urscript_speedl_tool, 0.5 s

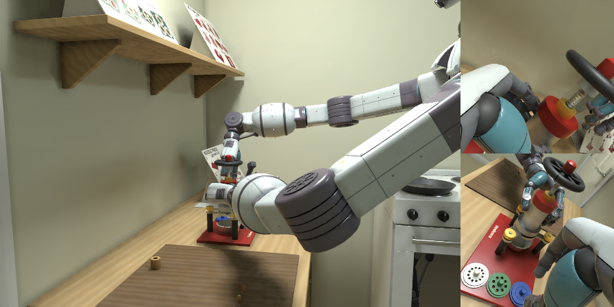R 2 289 1507, 0 100 0, -33 0 -95, 15, tips 22 33 153, 23 83 155, 9 54 93. L -10 306 1310, 24 34 91, 97 0 -25, 42, tips 22 -27 153, 34 -89 154, 9 -89 155. Base. Camera 457, 0 12 99, 100 1 0

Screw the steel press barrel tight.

speedl(in_tool([0.000, 0.000, 0.000, 0.00, 0.00, 0.00]), a=5) # right
rq_move(223) # right
set_thumb([0.000, 0.000, 0.000]) # right
set_index([0.000, 0.000, 0.000]) # right
set_middle([0.000, 0.000, 0.000]) # right
speedl(in_tool([0.001, -0.006, -0.001, -0.64, 0.01, 0.23]), a=5) # left
rq_move(197) # left
set_thumb([-0.003, 0.001, 0.000]) # left
set_index([0.000, 0.000, 0.000]) # left
set_middle([0.000, 0.000, 0.000]) # left
set_base([0.000, 0.000, 0.000])
